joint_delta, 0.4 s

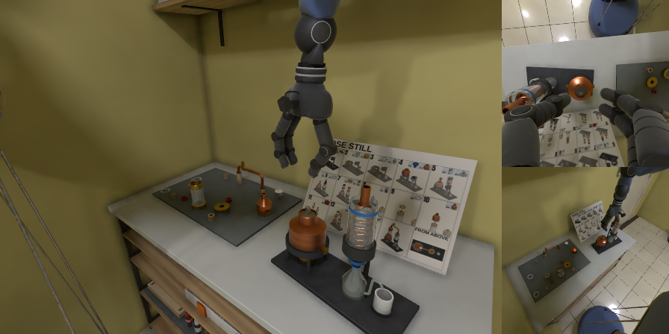R joints 102 70 -121 117 -68 -1 55, 588 -461 308, -2 8 -100, 17 98 7, 50, tips 0 -37 176, 15 35 178, -15 35 178. Torso joints 933. Base. Camera 102 -747 535, 68 62 -38, 65 -75 -5

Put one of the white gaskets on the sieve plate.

R467418502512534473572502t500499500i500501500m500501500 T505
